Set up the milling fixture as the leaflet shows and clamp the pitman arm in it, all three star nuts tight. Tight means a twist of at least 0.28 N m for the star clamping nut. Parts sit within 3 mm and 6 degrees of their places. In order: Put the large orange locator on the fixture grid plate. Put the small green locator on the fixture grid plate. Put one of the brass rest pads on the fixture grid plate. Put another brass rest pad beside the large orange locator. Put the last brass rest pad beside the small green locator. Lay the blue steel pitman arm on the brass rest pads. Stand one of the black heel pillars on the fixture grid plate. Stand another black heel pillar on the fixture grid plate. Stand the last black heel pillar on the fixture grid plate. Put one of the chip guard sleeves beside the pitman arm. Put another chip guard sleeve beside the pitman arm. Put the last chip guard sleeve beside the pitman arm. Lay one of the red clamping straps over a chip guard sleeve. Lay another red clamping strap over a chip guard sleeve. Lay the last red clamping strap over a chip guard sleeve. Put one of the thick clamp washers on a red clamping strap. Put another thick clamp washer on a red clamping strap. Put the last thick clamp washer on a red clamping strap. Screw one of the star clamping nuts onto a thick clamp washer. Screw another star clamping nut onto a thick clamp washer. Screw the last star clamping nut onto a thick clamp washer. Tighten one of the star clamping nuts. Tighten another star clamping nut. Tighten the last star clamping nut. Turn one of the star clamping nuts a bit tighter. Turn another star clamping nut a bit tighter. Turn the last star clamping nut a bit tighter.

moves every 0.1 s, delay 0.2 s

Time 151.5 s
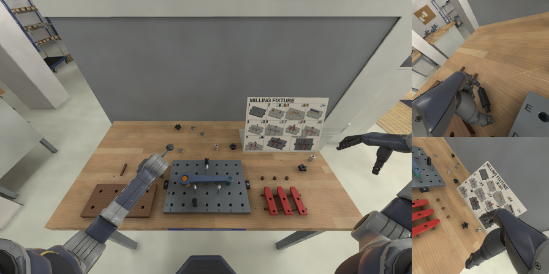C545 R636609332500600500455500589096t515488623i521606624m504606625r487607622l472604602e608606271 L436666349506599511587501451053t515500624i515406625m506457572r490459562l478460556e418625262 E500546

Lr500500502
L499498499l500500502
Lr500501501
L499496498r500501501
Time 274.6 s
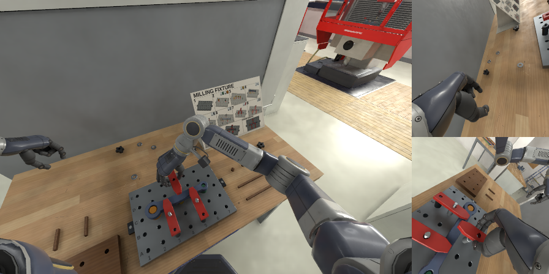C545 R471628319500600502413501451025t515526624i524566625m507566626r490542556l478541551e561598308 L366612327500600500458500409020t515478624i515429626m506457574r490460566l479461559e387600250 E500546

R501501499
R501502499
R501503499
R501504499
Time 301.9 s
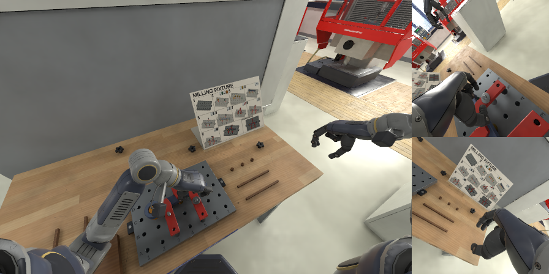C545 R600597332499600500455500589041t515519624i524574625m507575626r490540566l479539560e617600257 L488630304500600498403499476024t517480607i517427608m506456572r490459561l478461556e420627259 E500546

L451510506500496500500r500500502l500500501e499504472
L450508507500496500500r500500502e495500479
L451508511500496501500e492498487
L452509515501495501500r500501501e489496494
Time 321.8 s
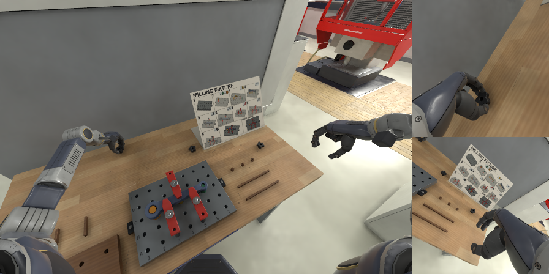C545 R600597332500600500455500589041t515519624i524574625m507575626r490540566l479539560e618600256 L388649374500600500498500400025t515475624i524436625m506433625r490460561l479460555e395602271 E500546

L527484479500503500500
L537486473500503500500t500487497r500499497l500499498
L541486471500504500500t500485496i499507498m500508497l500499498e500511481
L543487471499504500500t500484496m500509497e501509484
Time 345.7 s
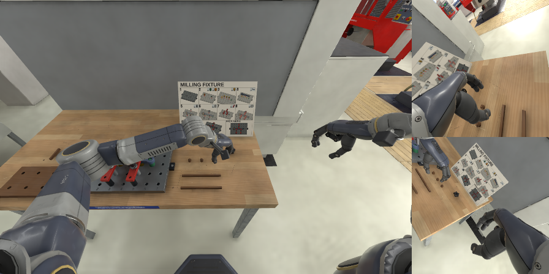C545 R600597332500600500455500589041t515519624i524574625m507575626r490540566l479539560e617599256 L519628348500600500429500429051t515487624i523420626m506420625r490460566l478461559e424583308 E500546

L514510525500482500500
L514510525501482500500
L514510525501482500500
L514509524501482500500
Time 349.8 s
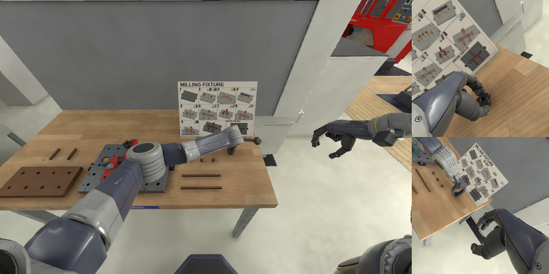C545 R600596332500600500455500589041t515519624i524574625m507575626r490540566l479539560e617599256 L533650375500600500487500401029t515478625i524433626m506434625r490460566l478461559e459587311 E500546

Li500503499m500501500
Lt501492500i500506499m500502499r500499499
Lt501486498i499508498m500504498r500500497l501500497
Lt501484497i499508498m500505497
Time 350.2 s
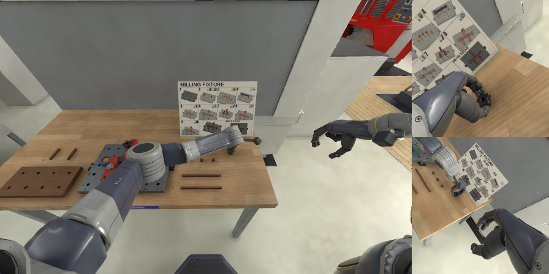C545 R600596332500600500455500589041t515519624i524574625m507575626r490540566l479539560e617599256 L533650375500600500487500401028t515479624i524434626m506437625r490460566l478461559e459587311 E500546

L499493499t501483496i499510497m500507497r500500497
L499483498r500500497l501499497
L491474497500499500500e490490505
L477471494500495500500t502488498i498508498m500504499r500500497e477489506
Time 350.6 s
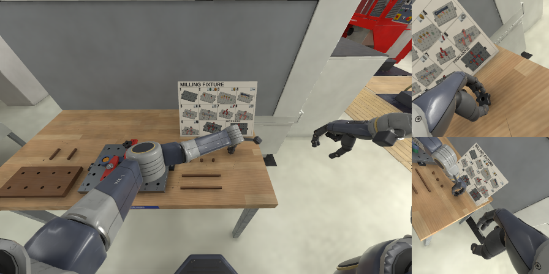C545 R600596332499600500455500589041t515519624i524574625m507575626r490540566l479539560e617599256 L533647375500600501487501401025t515476624i525435625m506439624r490460562l479461556e459586311 E500546

L463475490500491500500t502487497r500499497l500500498e466493504
L452483486499488500500l500500498e461499501
L447488484499486500500t502485497i498510498m500505498r500499497l500500498e459503497
L445489484500485500500t502483496i498511497m500506498l500499498e460503494
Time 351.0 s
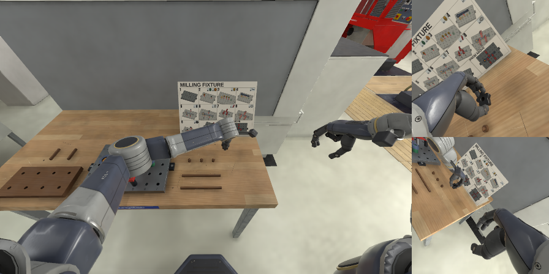C545 R600597332499600500455500589041t515519624i524574625m507575626r490540566l479539560e617599256 L519636371500600501499501400025t515476624i524434626m506438625r490459559l479460553e444584313 E500546

L445488484500484500500r500499498e462502492
L445488483499484501500e464502490
L446489482499485501500t502483496r499498499l500499500e465502488
L446489483499485500500e466502486
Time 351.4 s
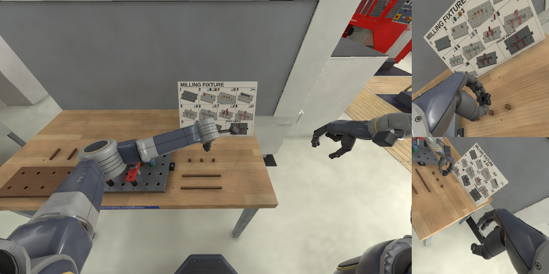C545 R600596332499600500455500589041t515519624i524574625m507575626r490540566l479539560e617599256 L495631364500600501522501402024t515476624i524435626m507439625r490459556l478459551e427585309 E500546

L446489484499485500500e467501484
L445488485499484500500e468500482
L444488487499486501500e467499480
L444489488500490501500e465499476
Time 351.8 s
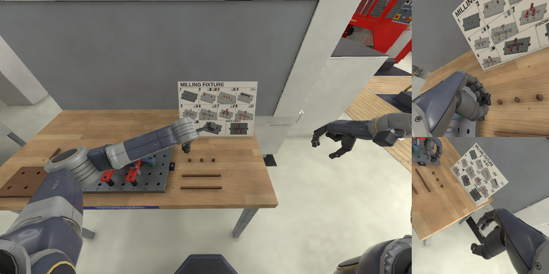C545 R600597332499600500455500589041t515519624i524574625m507575626r490540566l479539560e617599256 L472627357501600501543500410024t515476624i524435626m506439625r490457556l478458551e412586301 E500546

L445489488500494500500e463499470
L445488487t502485497i498510497m499505498e464496466
L446488487t502488497i498509497m500504498e466496463
L448490486e470497461
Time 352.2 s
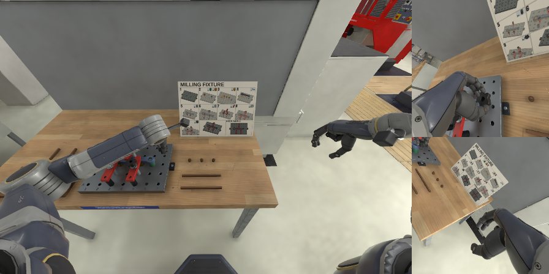C545 R600596332499600500455500589041t515519624i524574625m507575626r490540566l479539560e617599256 L449622352500600501552500415024t515476624i524435626m506439625r490457556l478458551e396585288 E500546

L450490485t502486497e473497459
L450489484t502484496i499510497m500504498e476495457
L449487484t501487497i499508498m500503499
L448486484t501486497i498509498
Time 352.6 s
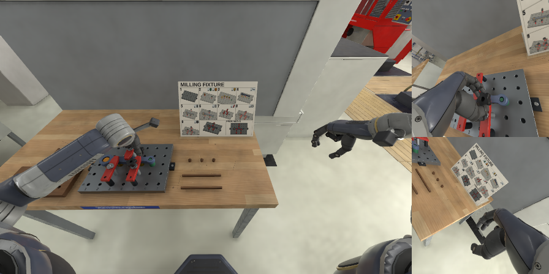C545 R600596332499600500455500589041t515519624i524574625m507575626r490540566l479539560e618599257 L426617346500600501552500414025t516476624i524435626m506439625r490457556l478458551e384583269 E500546

L450492485t501487497e488498458
L455504488t501486497m500504499e493502463
L466517492t502484496i498511497m500505498e498507471
L481525495t502482496i498512497m500506498e503513482
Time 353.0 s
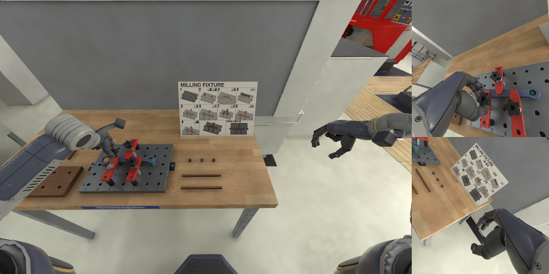C545 R600596332500600500455500589041t515519624i524574625m507575626r490540566l479539560e618599257 L405615340500600501552500414025t515476624i524434626m506439625r490457556l478458551e379583251 E500546

L492522497500500501500
L498511499t501485497i499510497m500505498
Lt501488497i499509497m500504498
hold
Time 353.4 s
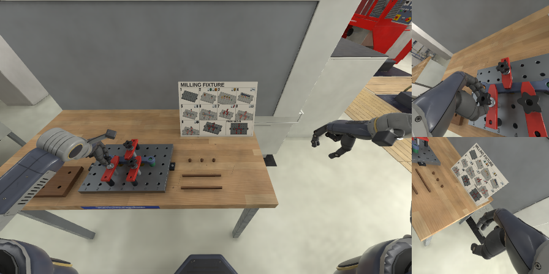C545 R600596333500600500455500589041t515519624i524574625m507575626r490540566l479539560e618599257 L400623338500600500552500414024t516476624i524434626m506439625r490457556l478458551e380587245 E500546

hold
Lm500503499
hold
hold
hold
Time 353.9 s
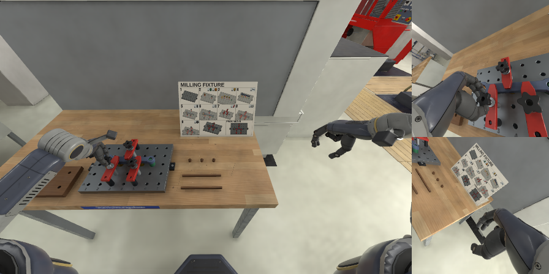C545 R600596332500600500455500589041t515519624i524574625m507575626r490540566l479539560e618599257 L400623338500600500552501414025t515476624i525435626m506439625r490457556l478458551e380587245 E500546

hold
hold
hold
L501500499
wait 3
L500500498501500499500
L500501498501500498500
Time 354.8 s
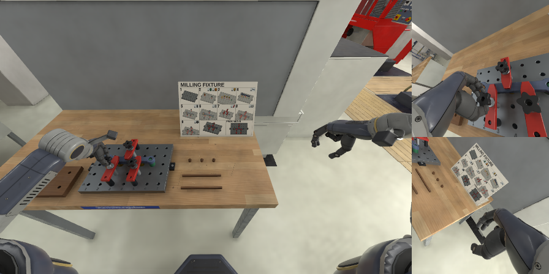C545 R600596332500600500455500589041t515519624i524574625m507575626r490540566l479539560e618599257 L400623338500600500552501414025t515476624i525435626m506439625r490457556l478458551e380587245 E500546

L499502498
L499502499
L499503499
L500503499
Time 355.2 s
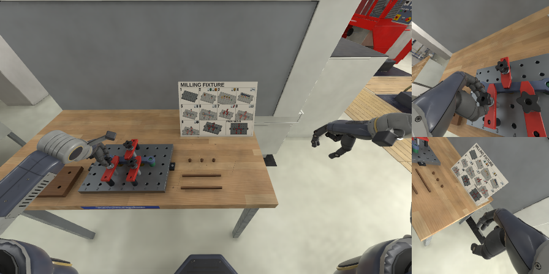C545 R600596332500600500455500589041t515519624i524574625m507575626r490540566l479539560e618599257 L400624338501600501552500414025t515476624i525435626m506439625r490457556l478458551e380589244 E500546

L500504499
L500504499500503500500
L500504499500518500500t502486497i498509497
L500504500500534500500t502484496i498510497
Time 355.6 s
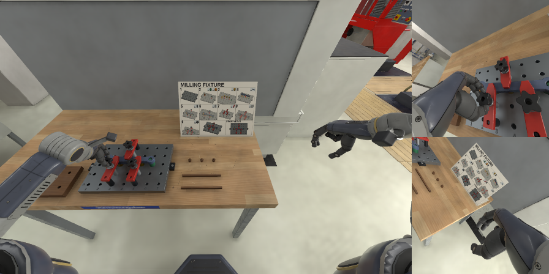C545 R600596333500600500455500589041t515519624i524574625m507575626r490540566l479539560e617599257 L400625338501600501550501414024t515476624i525435626m506439625r490457556l478458551e380589243 E500546

L499503499500542500500t502483496i498511497m500504499e496488483
L500501499500544499500t503483496
L502499499500544499500i497512497m500506498
L503499499500543500500t502484496
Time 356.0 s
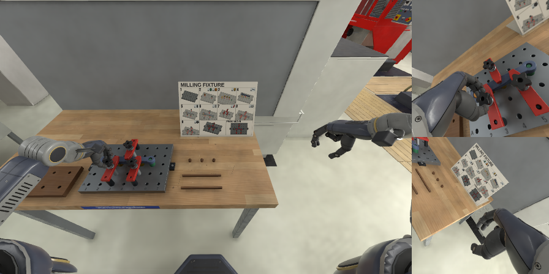C545 R600596333500600500455500589041t515519624i524574625m507575626r490540566l479539560e618599257 L400627338502600500495500400024t516475624i525434626m506438625r490457556l478458551e380585237 E500546

L503500499500544500500
L503500499501541499500
L503499499501526499500
hold
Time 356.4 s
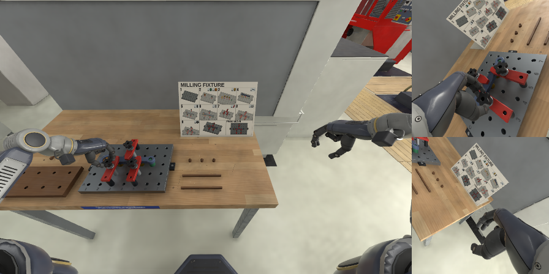C545 R600597332500600500455500589041t515519624i524574625m507575626r490540566l479539560e618599257 L400627339502600499437500422024t516476624i523435626m506439625r490457556l478458551e379586244 E500546

L502499498t500482495m500504498
hold
hold
hold
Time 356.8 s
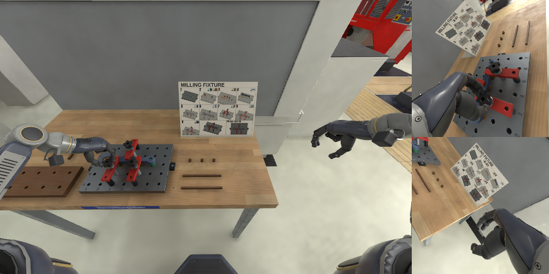C545 R600596332500600500455500589041t515519624i524574625m507575626r490540566l479539560e618599257 L401626338502600499431501428024t515476624i523435626m506439625r490457556l478458551e380586246 E500546

Lt501491498i499506498m500503499
Lt501500500i500500501m500501500
L502498499t500501500i500498500m500498500
L502497499t500502500i500497500m500497500
L501497499t500503500i500496499m500495500
L501495499500500501500t500507500i500491500m500487500r500501502l500501501
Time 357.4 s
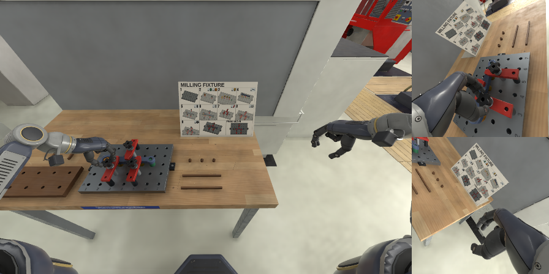C545 R600597332500600500455500589041t515519624i524574625m507575626r490540566l479539560e618599257 L401626339502600499431501428029t515479624i524433626m506437625r490457556l478458551e380586246 E500546

L500489498t501512500i500488500m500482500r501503503l500500503e497491501
L500483498t500508500m501487500r500502506l500501504e496488501
L500476498t500501500m501495500r500501504e496487502
L500472499l501502505e496485504
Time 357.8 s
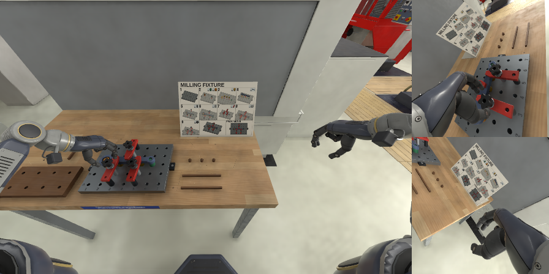C545 R600597332500600500455500589041t515519624i524574625m507575626r490540566l479539560e618599257 L401622338502600499431500428053t515489624i524421626m506420626r490460559l478459554e378583246 E500546

L500481499r500500502l501502503e498491503
Lr500500502l501501503
Lr500500502
Lr500500502
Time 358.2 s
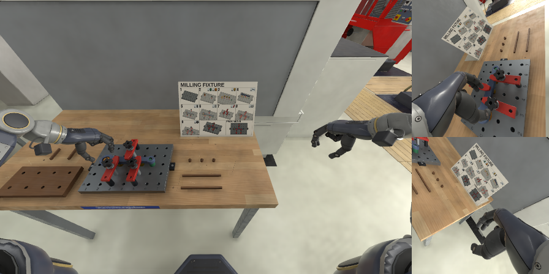C545 R600597332500600500455500589041t515519624i524574625m507575626r490540566l479539560e618599257 L401614338501600499431500428051t515486624i524420626m507420625r490460563l479461558e377579247 E500546

Lr500500502l500500501
Lr500500502
Lt504498501i500497500m500499500
Lt530482498i501482498m500489501r500502505l500500501
Lt550460486i502458488m499465500r499492534l499499516
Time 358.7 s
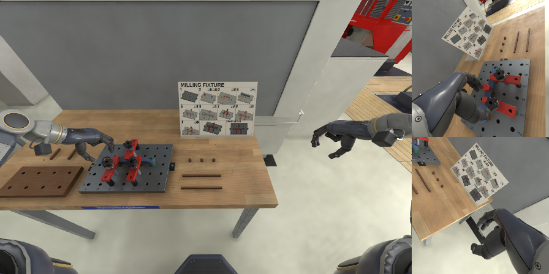C545 R600597332500600500455500589041t515519624i524574625m507575626r490540566l479539560e618599257 L401614338501600499431500428051t516486625i524419626m507420625r490460566l478461560e377579247 E500546

L500499499t548440468i502451480m498444489r494450554l493478540
Lt519433456i502459476m498443477r493405532l482435536
Lt489445462i501478483m499463477r494405496l481420508
Lt486471478i501489490l487441486
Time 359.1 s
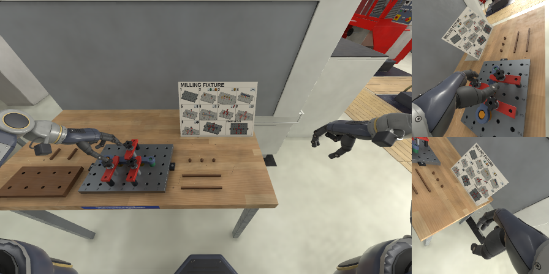C545 R600597332500600500455500589041t515519624i524574625m507575626r490540566l479539560e618599257 L401614338501600499431500428047t573427596i526367608m505364617r486413622l472438601e377579247 E500546

Lt491490494i500497497m500496497l497477485
Lt497504506i501507507m500519514r500506505l500496496
Lt493512514i502513512m500577520r503554522l502517512
Lt484518517i502526519m500607482r506597498l511562512
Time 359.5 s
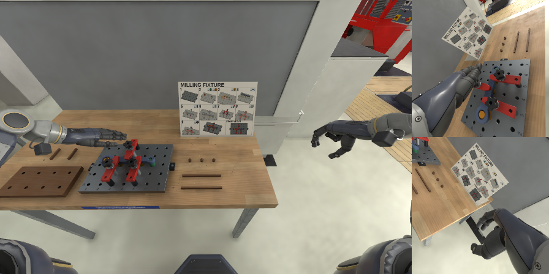C545 R600597332500600500455500589041t515519624i524574625m507575626r490540566l479539560e618599257 L401614338501600499431500428029t559399577i527359600m505352608r483359601l459380588e377579247 E500546

Lt475518513i502520514m501583445r507590455l517581480
Lt482513508i501514508m500535443r504549441l514559454
Lt491506501i500509504l509521459
Lt498502499m500500492
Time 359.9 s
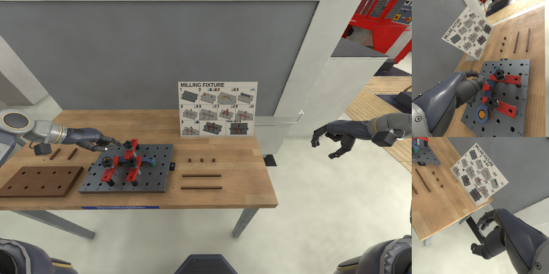C545 R600597332500600500455500589041t515519624i524574625m507575626r490540566l479539560e618599257 L401614338501600499431500428000t535419595i529384619m505460572r490463573l475462575e377579247 E500546

Lt499501499r500499494l501499495
L494499495498500502500l500499496
L483497489495500506500
L479502486494500508500
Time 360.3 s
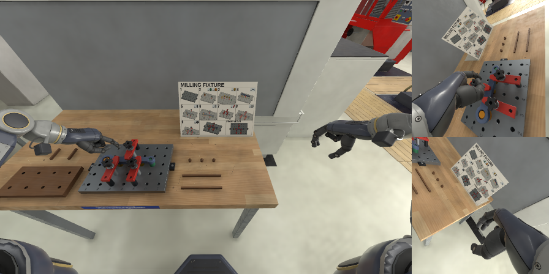C545 R600597332500600500455500589041t515519624i524574625m507575626r490540566l479539560e618599257 L400614338500600498431499428000t533421594i529390621m505460564r490462559l478462556e377578247 E500546

L483513486495500507500
L489515490497500504500
L496508495
hold
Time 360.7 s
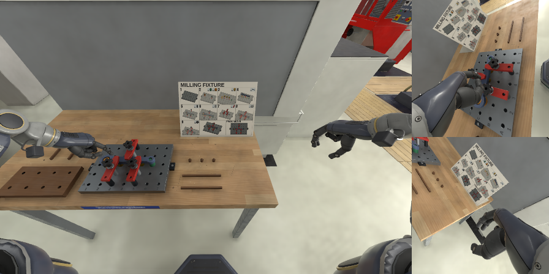C545 R600597332500600500455500589041t515519624i524574625m507575626r490540566l479539560e618600257 L392618332491599490431487428000t533422595i529390621m505460564r490462558l478462555e377577245 E500546

hold
hold
hold
L502503496499499501500e499497497
L503508492
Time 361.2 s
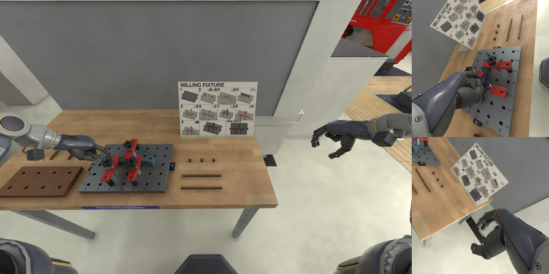C545 R600597332500600500455500589041t515519624i524574625m507575626r490540566l479539560e618599257 L392619332491599490431487428000t533422595i529390621m505460564r490462558l478462555e377577245 E500546

L503510493
L502511497
L500511498
L499510498
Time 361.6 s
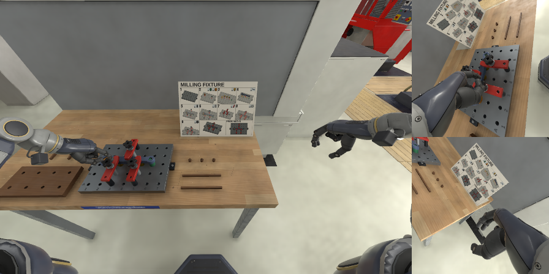C545 R600596332500600500455500589041t515519624i524574625m507575626r490540566l479539560e618599257 L393623330490599489432485428000t533422595i529390621m505460564r490462558l478462555e377578243 E500546

L497507497
L497504495
L495501491
L493500487
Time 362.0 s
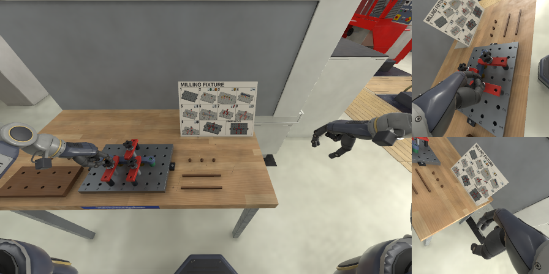C545 R600596332500600500455500589041t515519624i524574625m507575626r490540566l479539560e618599257 L392626329490599489432485428000t533422595i529389621m505460564r490462558l478462555e377580241 E500546

L489500487i500504502
L486500490e499496493
L483500497
L482499503i496507503
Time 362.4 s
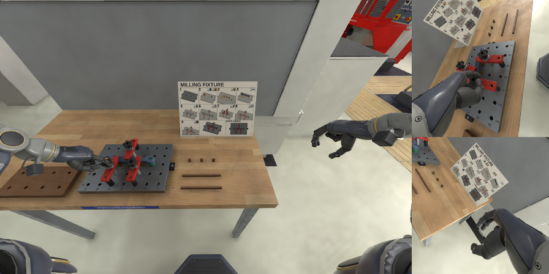C545 R600596332500600500455500589041t515519624i524574625m507575626r490540566l479539560e617599257 L388626325490599489432486428000t533422595i532386619m505460564r490462558l478462555e377580238 E500546

L485499511i496506502
L489500516i494503501
L497500517i496500500
L505499516i496498500
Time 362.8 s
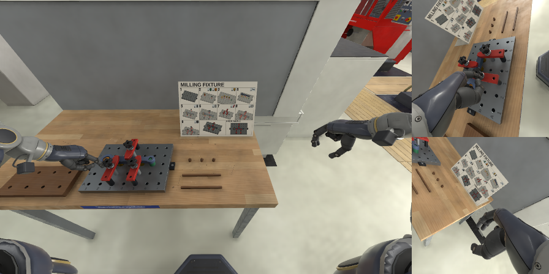C545 R600596333500600500455500589041t515519624i524574625m507575626r490540566l479539560e618599258 L383626328490599489432485429000t533422595i531397623m505460564r490462558l478462555e377579242 E500546

L512498513i496497499
L516497508i498493498
L518497501i500491497
L518498494i501491497e500500494
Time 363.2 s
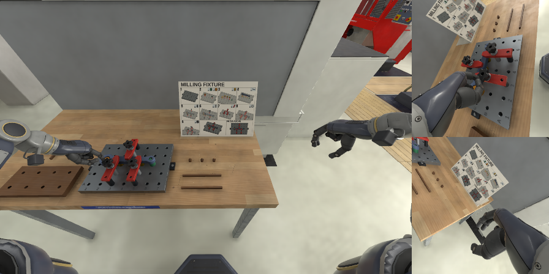C545 R600596333500600500455500589041t515519624i524574625m507575626r490540566l479539560e618599257 L386626333490599489432485428000t533422595i524398624m505460564r490462558l478462555e378579246 E500546

L516499487e500501489
L512499482i504496498e500501486
L504499481i505499500
L496499482i506501501
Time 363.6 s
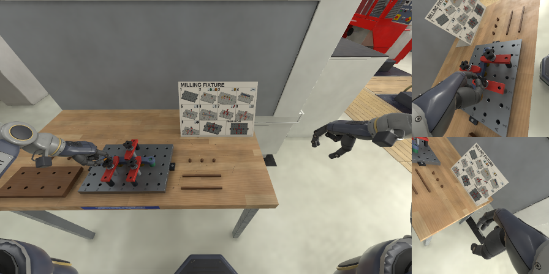C545 R600597332500600500455500589041t515519624i524574625m507575626r490540566l479539560e618600256 L391626329490599489433485427000t533422595i523385619m505460564r490462558l478462555e377580241 E500546

L489500486i504505502
L484500491i504507503
L482500498i503508504
L482500505i499509504
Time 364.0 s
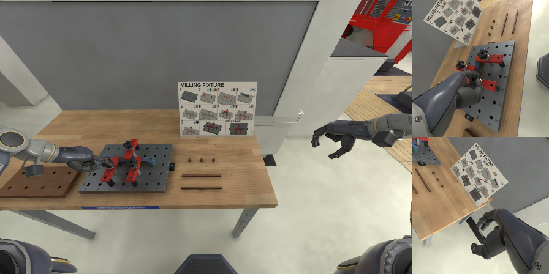C545 R600597332499600500455500589041t515519624i524574625m507575626r490540566l479539560e617600257 L388627324490599489432486428000t533422595i532383618m505460564r490462558l478462555e377581237 E500546

L485500511i498507503
L490501515i495505502
L498501517i495502501e499495515
L506500517i495498500
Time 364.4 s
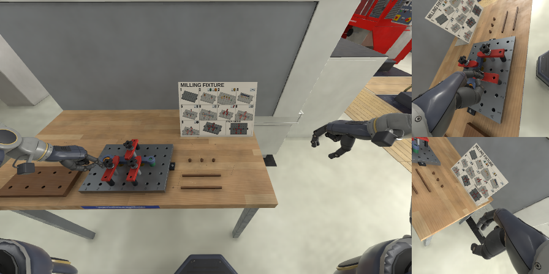C545 R600597333500600500455500589041t515519624i524574625m507575626r490540566l479539560e618600257 L382627328490599489431485429000t533422595i535396623m505460564r490462558l478462555e377580242 E500546

L513498513i496498499
L517498508i497493498
L520498501i498490497
L520498495
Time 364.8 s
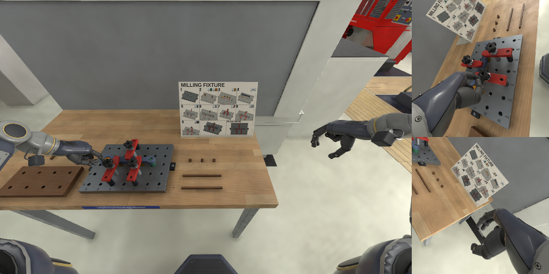C545 R600597333500600500455500589041t515519624i524574625m507575626r490540566l479539560e618600257 L385627333490599489433485428000t533422595i526402625m505460564r490462558l478462555e378579246 E500546

L517499487i504490496
L512499482i506494498
L504499480i507498499e499499485
L497499482i506500500
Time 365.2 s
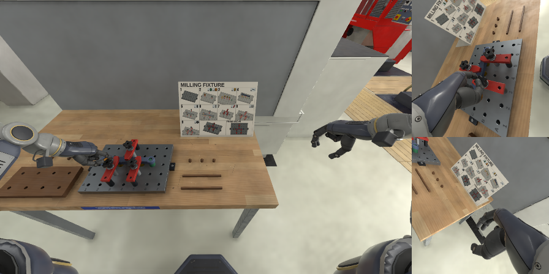C545 R600597332500600500455500589041t515519624i524574625m507575626r490540566l479539560e618600256 L391627330490599489433485427000t533422595i524385619m505460564r490462558l478462555e378581241 E500546

L490499486
L486500491i502506503
L483500497i499508504
L483500503i497508504
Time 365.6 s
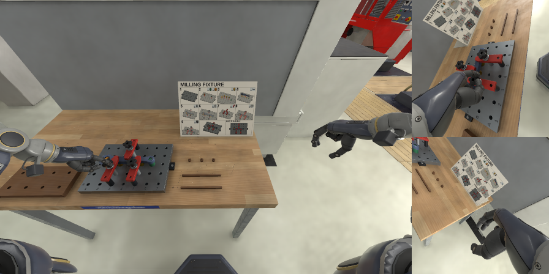C545 R600596332499600500455500589041t515519624i524574625m507575626r490540566l479539560e618599257 L388626324490599489432485428000t533422595i533382617m505460564r490462558l478462555e377580237 E500546

L485500510
L488500514i493505502
L493500511
L498500505i494498500
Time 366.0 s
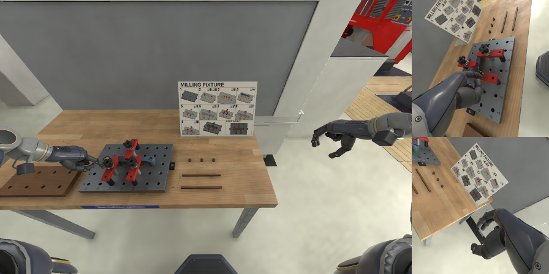C545 R600596333500600500455500589041t515519624i524574625m507575626r490540566l479539560e618599258 L382627327490599489431485429000t533422595i532394623m505460564r490462558l478462555e377580242 E500546

Li497497499
hold
L502498500
L504499506i501495498
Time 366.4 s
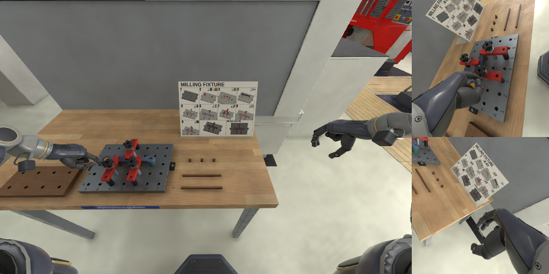C545 R600596333500600500455500589041t515519624i524574625m507575626r490540566l479539560e618599257 L382627328490599489432485428000t533422595i526395623m505460564r490462558l478462555e377579242 E500546

L507500512
L512500512i502494498e500497511
L517500508i503493498e500497507
L520499500i503492497
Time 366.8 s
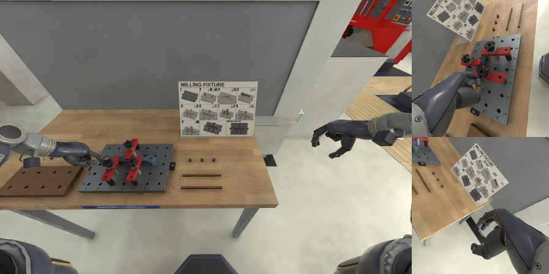C545 R600596333500600500455500589041t515519624i524574625m507575626r490540566l479539560e618599257 L384627332490599489433485428000t533422595i525396623m505460564r490462558l478462555e378579245 E500546

L520499492i504491497
L516498486i504492497
L511498482i505496499
L503499481i505500500
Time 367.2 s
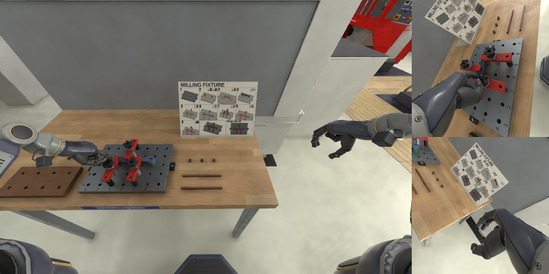C545 R600597332500600500455500589041t515519624i524574625m507575626r490540566l479539560e618599256 L391627331490599489433485427000t533422595i526384619m505460564r490462558l478462555e377580243 E500546

L495500483i505501500
L489500487i503503501
L486500493i499506502
L484500500e499497501
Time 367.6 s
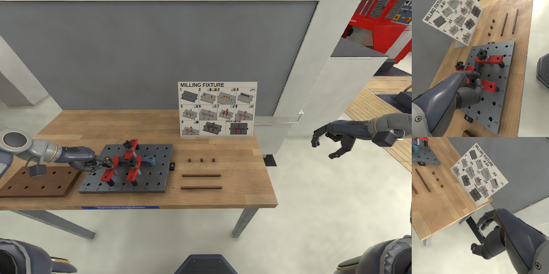C545 R600597333500600500455500589041t515519624i524574625m507575626r490540566l479539560e618600257 L390627324490599489432485428000t533422595i532383618m505460564r490462558l478462555e378581237 E500546

L484500505i496507503e498494507
L486500511i496504502
L490502516i496503502
L496502519i495500501
